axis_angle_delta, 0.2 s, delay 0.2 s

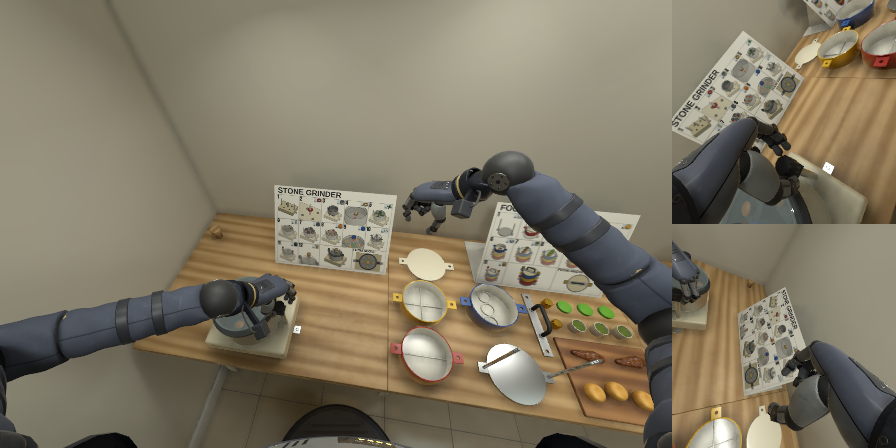R 531 -199 376, 0 0 -100, 70 71 0, 27, tips 14 18 124, 15 75 126, 6 44 74, -10 40 66, -22 39 60. L 410 150 174, 0 0 -100, -76 65 0, 38, tips 15 -20 124, 23 -73 125, 6 -73 125, -10 -40 65, -21 -39 60. Base. Head 0 49. Camera 129 0 830, 66 0 -75, 0 -100 0

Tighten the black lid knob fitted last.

right position: 0.0 0.0 0.0; gripper: 2.7; thumb: -0.1 -0.1 0.0; index: 0.0 0.0 0.0; middle: 0.0 0.0 0.0; ring: 0.0 0.0 0.0; little: 0.0 0.0 -0.1
left position: 0.1 0.1 0.1; rotation: 0.02 -0.02 1.00 17.9; gripper: 3.8; thumb: 0.0 0.0 0.0; index: 0.1 -0.1 0.0; middle: 0.1 0.0 0.1; ring: 0.0 0.1 0.0; little: 0.0 0.0 0.0
base: 0.0 0.0 0.0
head: -0.1 -0.1
